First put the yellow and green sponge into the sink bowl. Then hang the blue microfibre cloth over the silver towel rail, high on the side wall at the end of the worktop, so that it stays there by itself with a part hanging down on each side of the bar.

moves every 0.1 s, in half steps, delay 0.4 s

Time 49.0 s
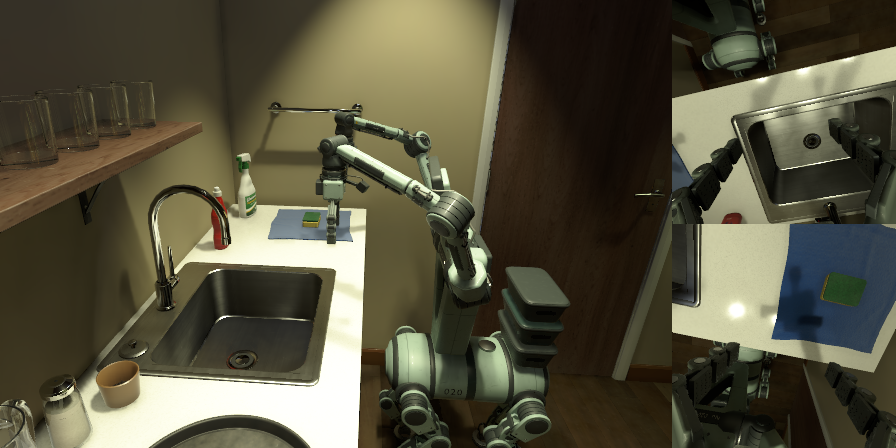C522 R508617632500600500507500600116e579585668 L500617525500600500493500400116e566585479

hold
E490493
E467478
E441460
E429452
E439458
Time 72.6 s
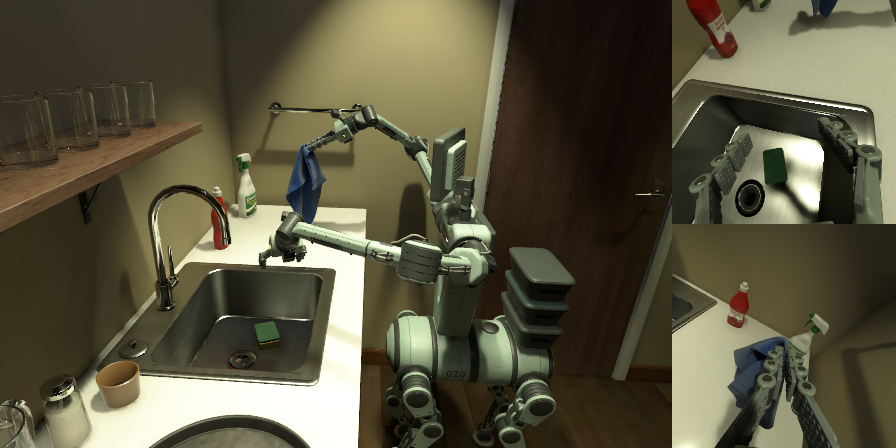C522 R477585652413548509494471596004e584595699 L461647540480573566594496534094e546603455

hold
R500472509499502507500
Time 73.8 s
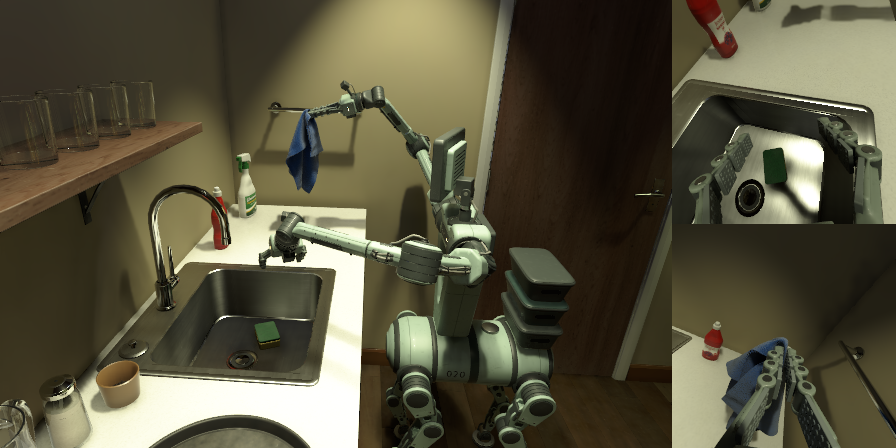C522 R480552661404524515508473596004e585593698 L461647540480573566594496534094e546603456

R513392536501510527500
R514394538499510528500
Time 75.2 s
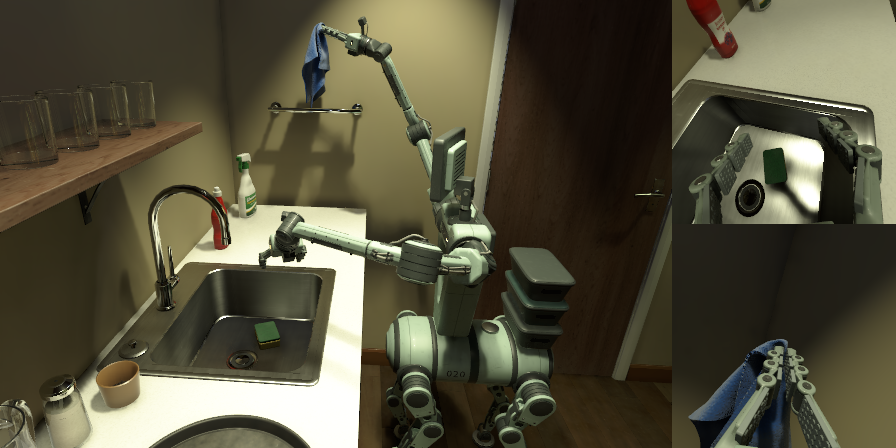C522 R490483702416469545549495587004e582577684 L461647540480573566594496534094e546603455

R501542527486514494500
R498562510484512488500
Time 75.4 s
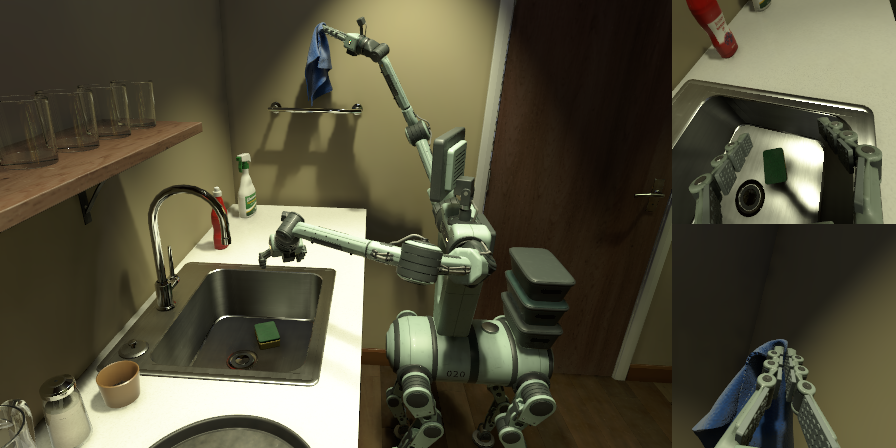C522 R490483712420468551554499584004e581577684 L461647540480573566594496534094e546603455

R498576501483508484500
R497580499483506484500
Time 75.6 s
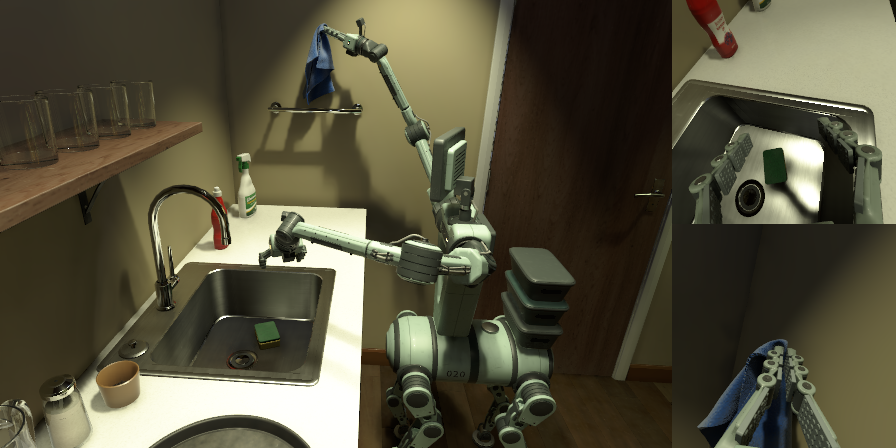C522 R491484718424469557559503581004e581577684 L461647540480573566594496534094e546603455

R496580497484506483500
R496580497484506483500e512512514
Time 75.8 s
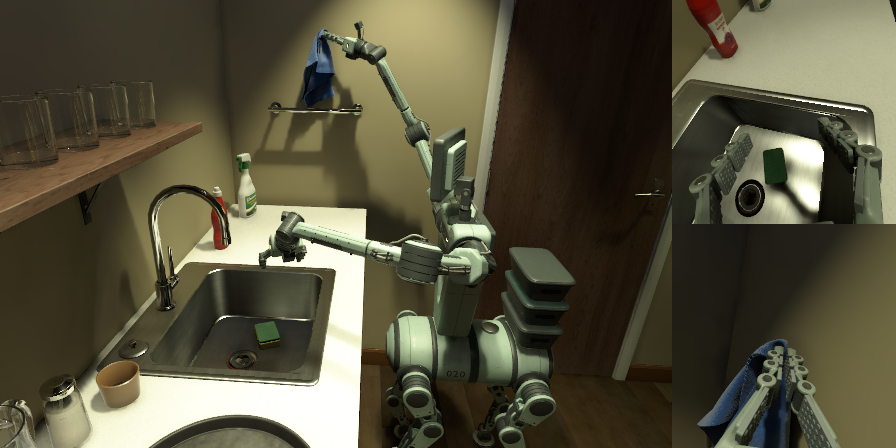C522 R491490721426475562563505578004e581578685 L461647540480573566594496534094e546603455

R499578494484506483500
R500574487485506485500
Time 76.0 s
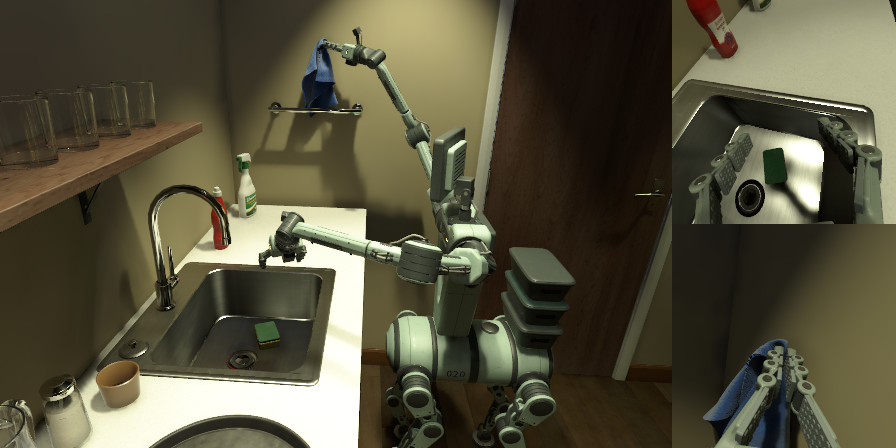C522 R491499720426483565565506576004e582580688 L461647540480573566594496534094e546603455

R498572476485504485500
R496568459487502484500
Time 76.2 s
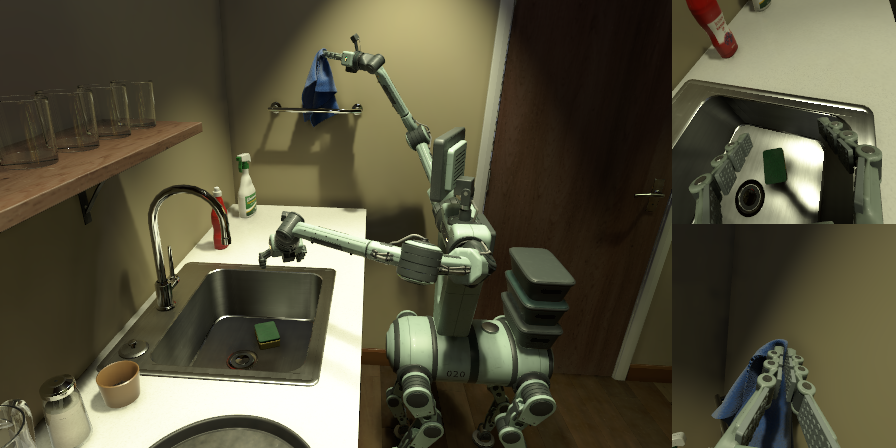C522 R491508720427491567567506574004e583583690 L461647540480573566594496534094e546603455

R495564444488500486500
R495566439488500486500e483508502
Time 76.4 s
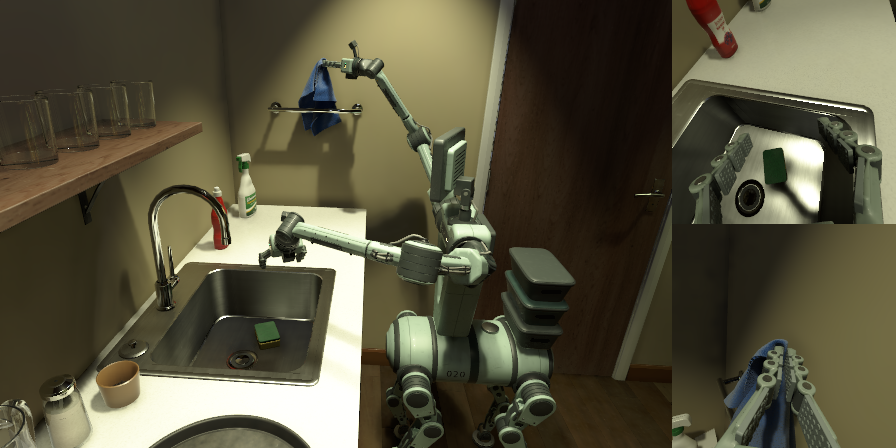C522 R491516719428498569569507572004e585584692 L461647540480573566594496534094e546603455

R493570445487500484500e481512503
R493576454487500484500
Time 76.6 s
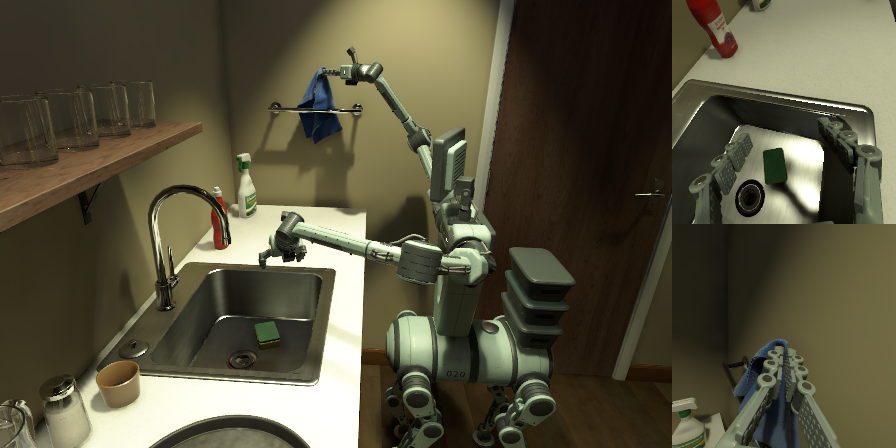C522 R491525716429506570570507571004e585586693 L461647540480573566594496534094e546603456

R495578457487500484500
R497578461489502483500
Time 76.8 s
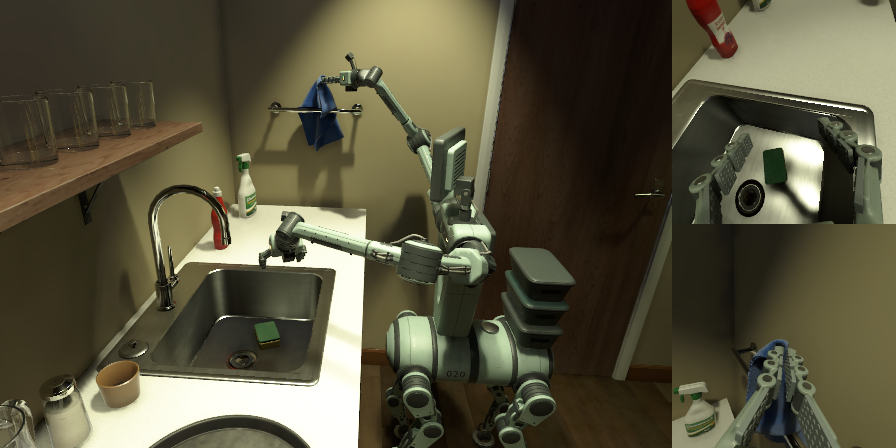C522 R490531709429512569570506571004e585587694 L461647540480573566594496534094e546603456

R496576468490502485500
R496570475488502486500
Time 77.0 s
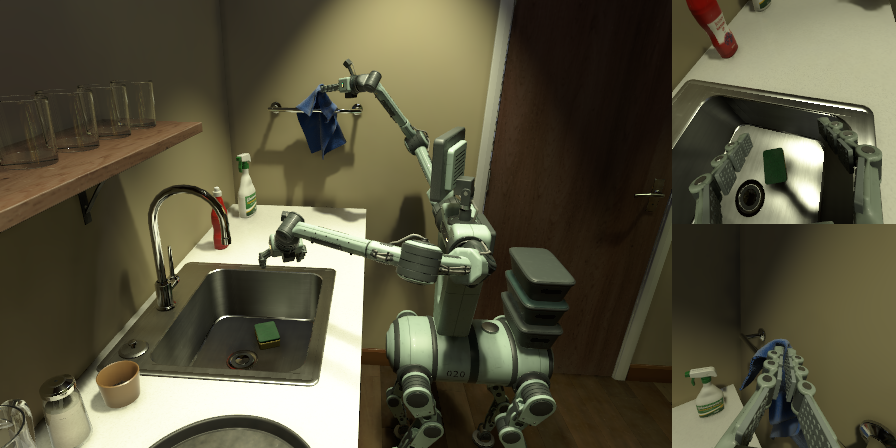C522 R489540703430519568570505571004e583588694 L461647540480573566594496534094e546602456

R498566483489502488500
R499564498491502487500e505512509
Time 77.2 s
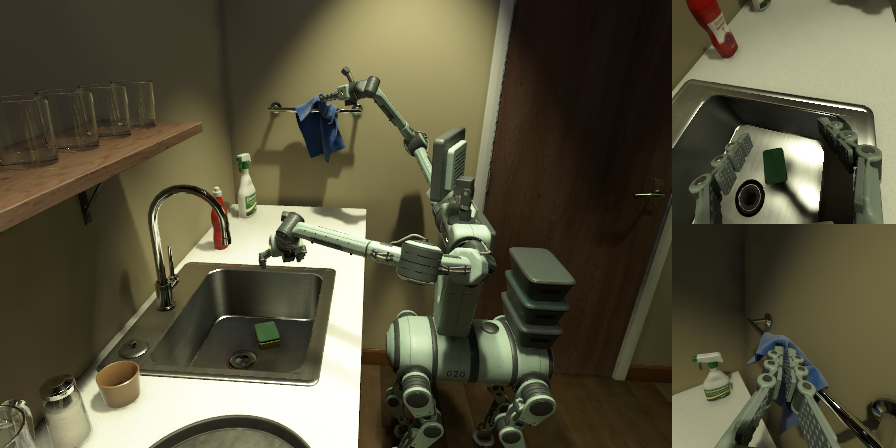C522 R489548699431526567570504571004e582589695 L461647540480573566594496534094e546603456

R500564516492504489500e511514512
R501554527493504490500e509516513
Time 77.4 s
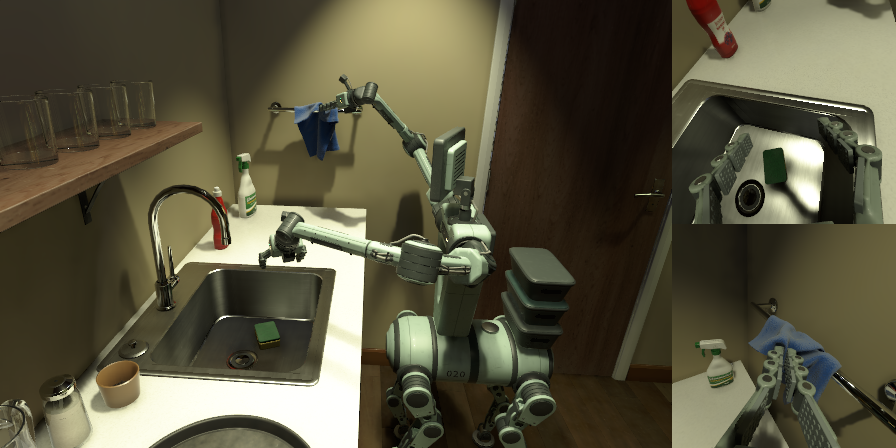C522 R489557695433532567571503570004e581591696 L461647540480573566594496534094e546603455

R501544527494504492500
R501526515
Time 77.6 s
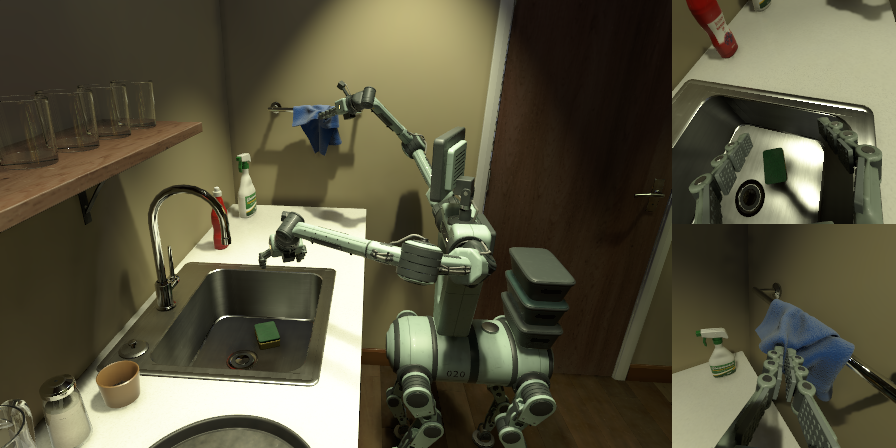C522 R489564694435537566572502570004e581592696 L461647540480573566594496534094e546603455

hold
hold
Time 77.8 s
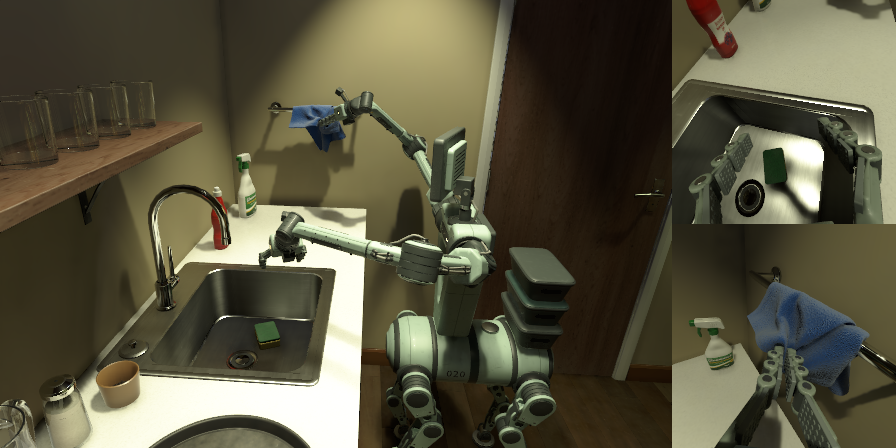C522 R489571696437541566573501568004e582594698 L461647540480573566594496534094e546603455

hold
hold
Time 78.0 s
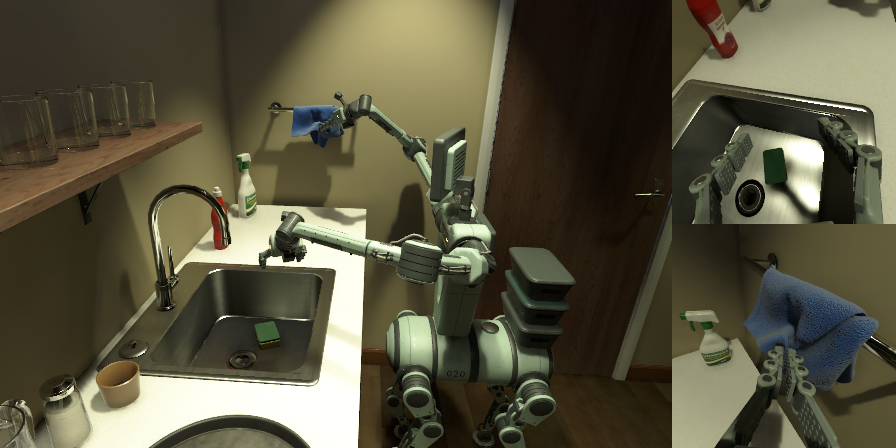C522 R489575699439544566574501568004e583596699 L461647540480573566594496534094e546602455

hold
R500500500
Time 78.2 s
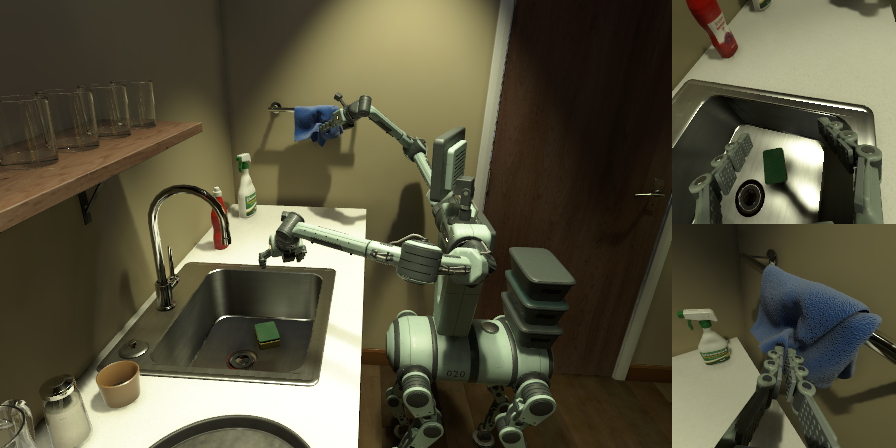C522 R489575699439545566574501568004e583597700 L461647540480573566594496534094e546602455

hold
hold
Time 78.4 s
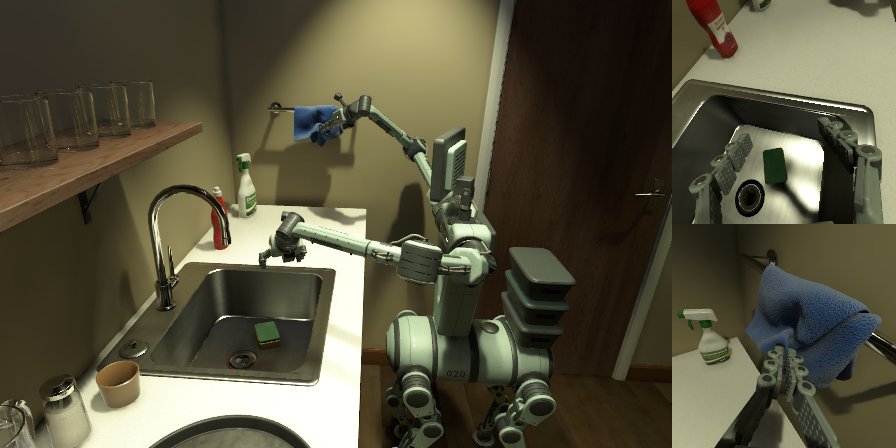C522 R489575699439545566574501568004e583597700 L461647540480573566594496534094e546602455

hold
hold
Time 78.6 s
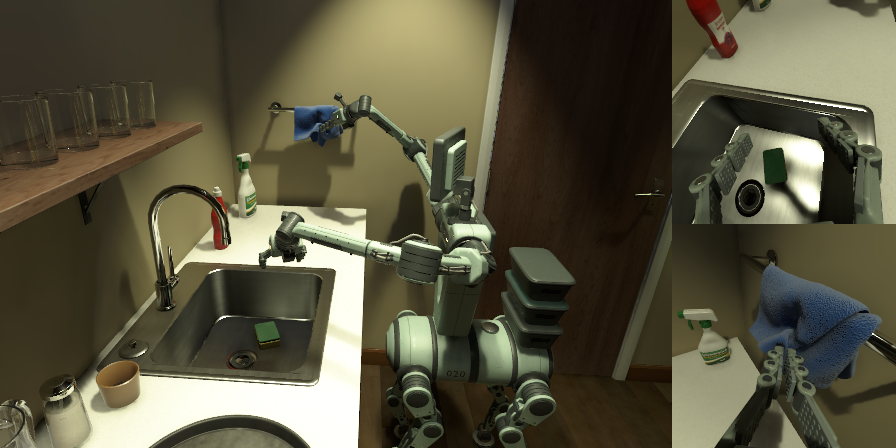C522 R489575699439545566574501568004e583597700 L461647540480573566594496534094e546602455

hold
hold
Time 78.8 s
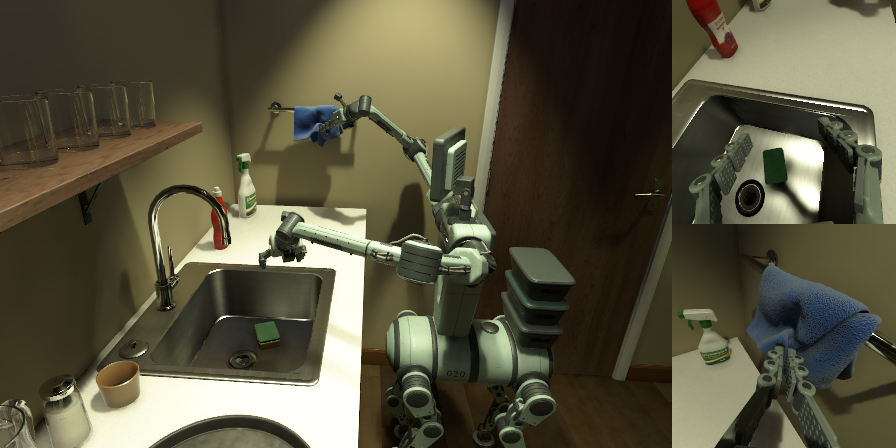C522 R489575699439544566574501568004e583597700 L461647540480573566594496534094e546602455

hold
hold
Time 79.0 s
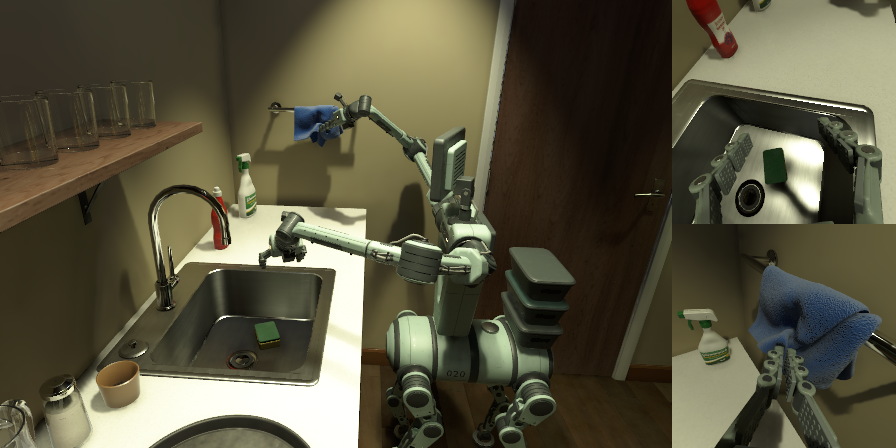C522 R489575699439544566574501568004e583597700 L461647540480573566594496534094e546602455

hold
hold
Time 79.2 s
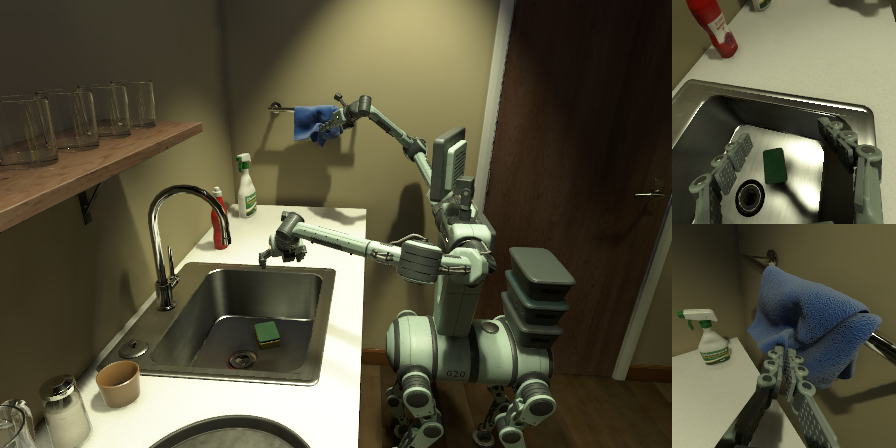C522 R489575699439544566574501568004e583597700 L461647540480573566594496534094e546602455

hold
hold
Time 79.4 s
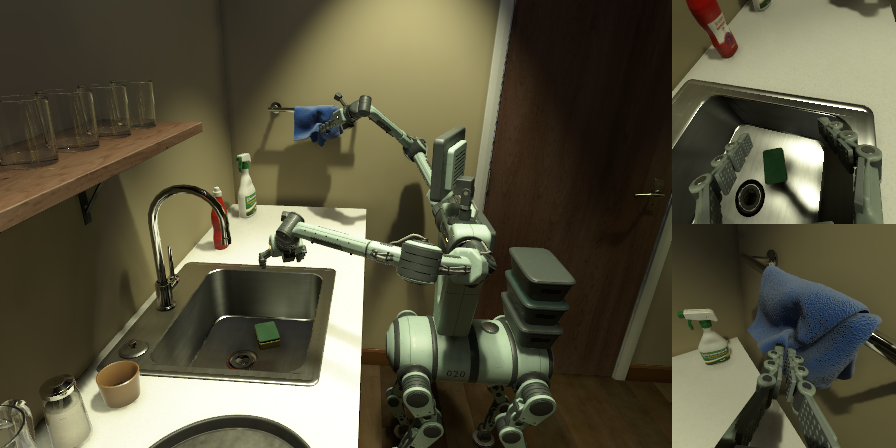C522 R489575699439544566574501568004e583597700 L461647540480573566594496534094e546602455

hold
hold
hold
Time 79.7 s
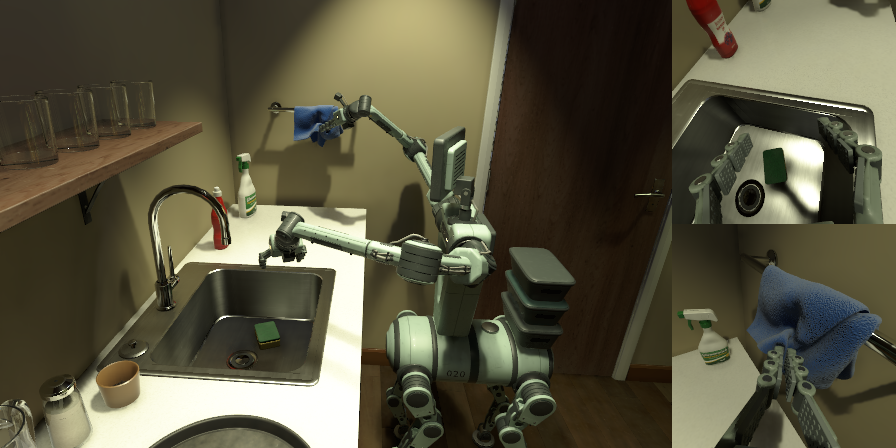C522 R489575699439544566574501568004e583597700 L461647540480573566594496534094e546602455

hold
hold
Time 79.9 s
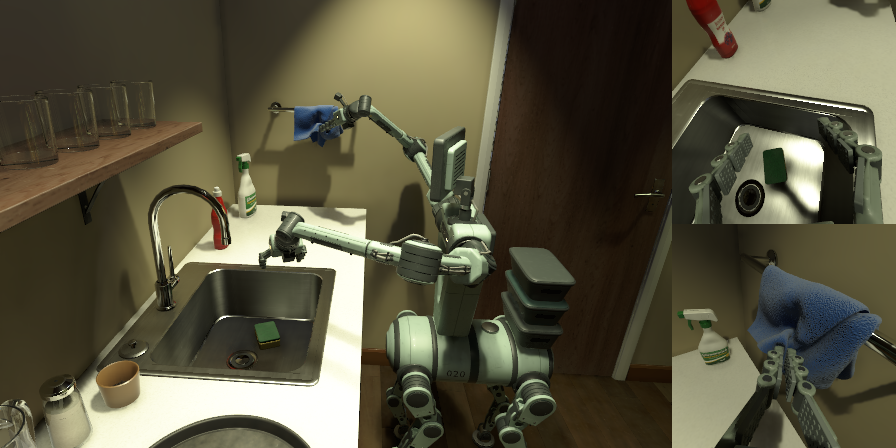C522 R489575699439544566574501568004e583597700 L461647540480573566594496534094e546602455

hold
hold
R500500500499502498540
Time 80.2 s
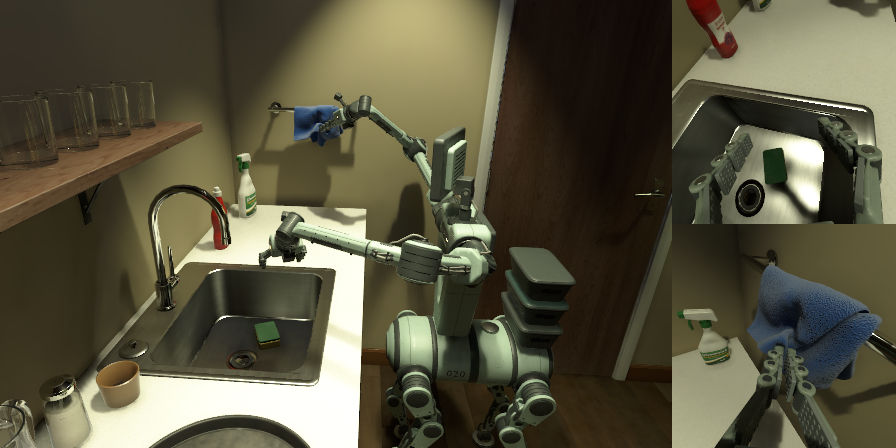C522 R489575699439544566574501568004e583597700 L461647540480573566594496534094e546602455

R500500500499502498540
R500500500500500500540
R501500502500500500540
R500500500500500500534
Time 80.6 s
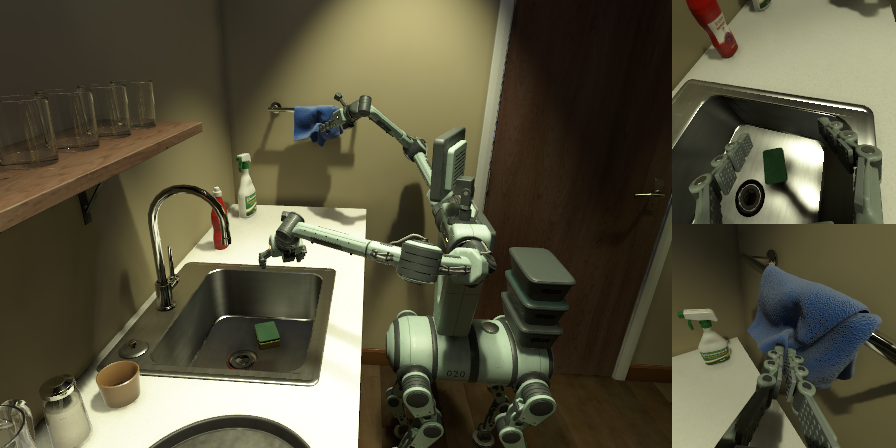C522 R489575699439545566574501568004e583597700 L461647540480573566594496534094e546602455

hold
hold
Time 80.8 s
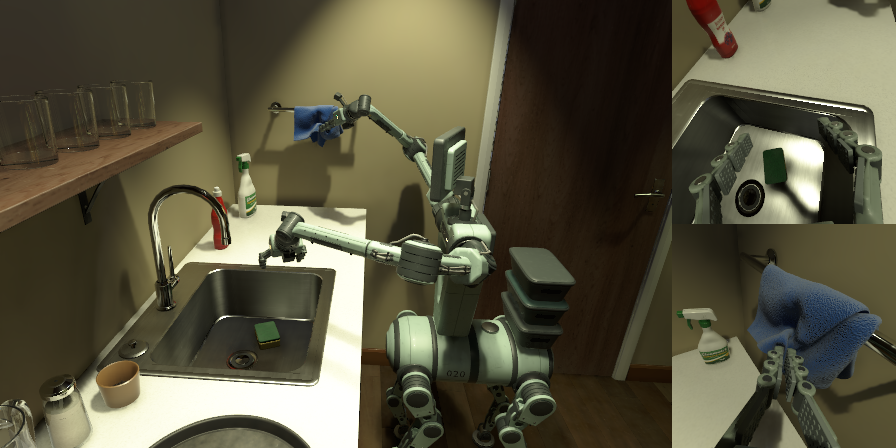C522 R489575699440545566574501567008e583596699 L461647540480573566594496534094e546602455

hold
R503500494
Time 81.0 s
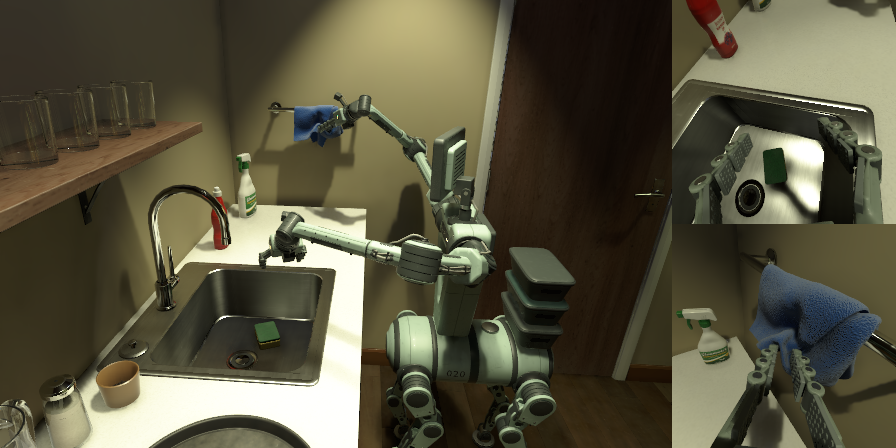C522 R489575699440545566574501567026e583596699 L461647540480573566594496534094e546602455

R508500473
R515498451
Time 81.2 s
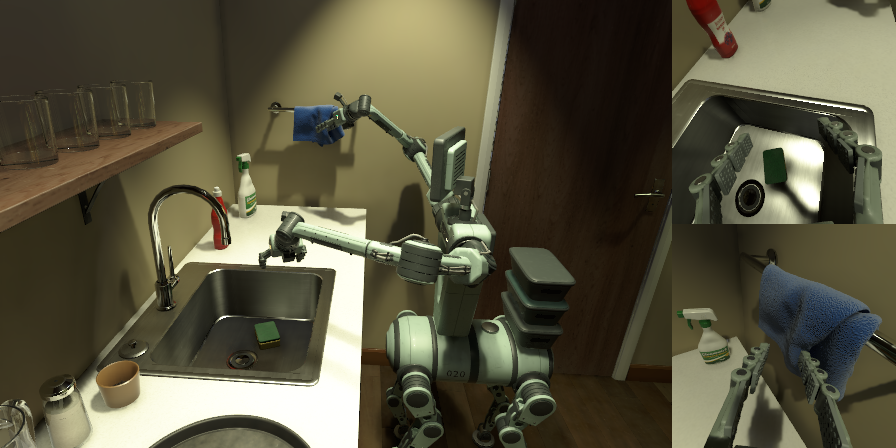C522 R489575699440545566574501567044e583596699 L461647540480573566594496534094e546602455

R519498438
R520498428
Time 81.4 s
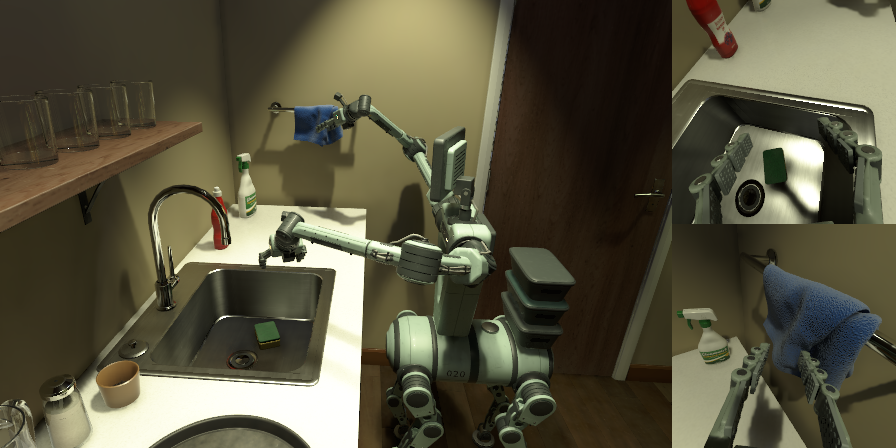C522 R489575699440545566574501567045e583596699 L461647540480573566594496534094e546602455

R521496416
R520494414
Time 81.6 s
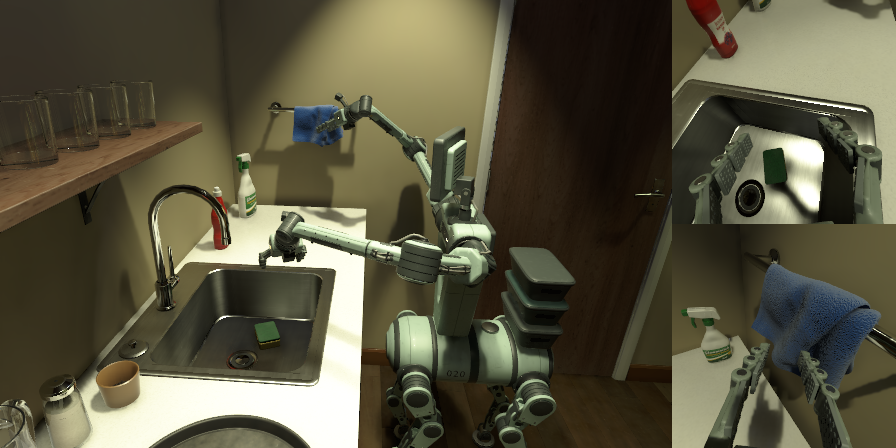C522 R490575695439545566574501568045e583596699 L461647540480573566594496534094e546602455

R517494430e489466472
R510498456
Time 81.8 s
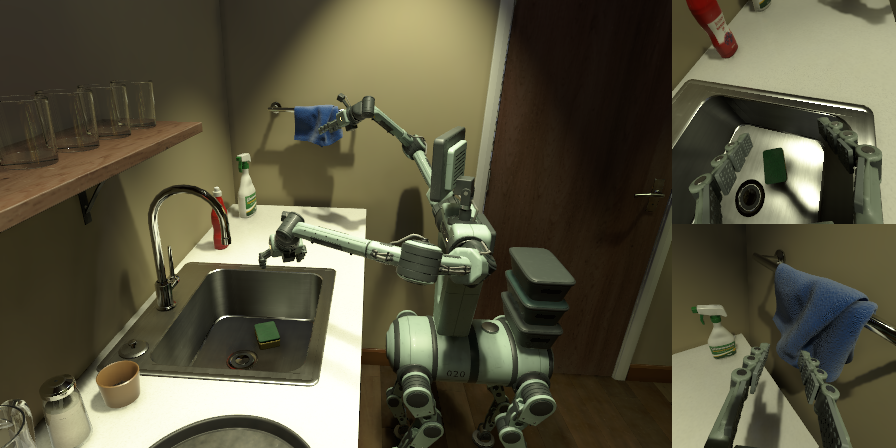C522 R492575688439545566574501567045e582594698 L461647540480573566594496534094e546602455

R504500482
R500500496
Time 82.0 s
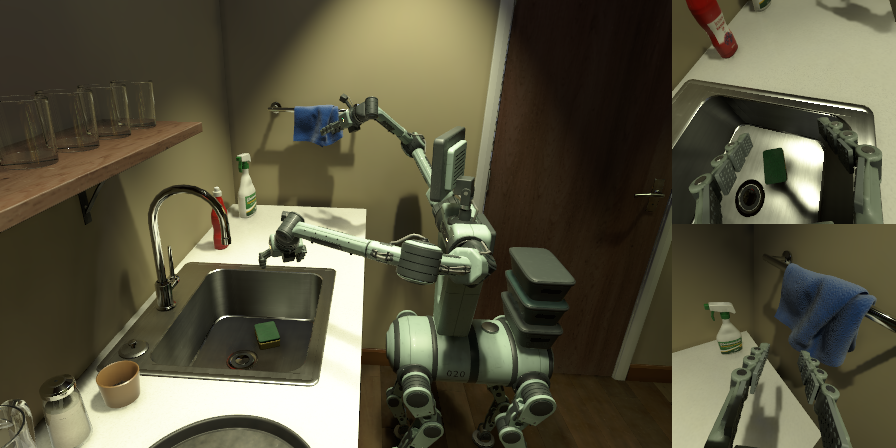C522 R495575678439545566574501567045e580591695 L461647540480573566594496534094e546602455

hold
hold
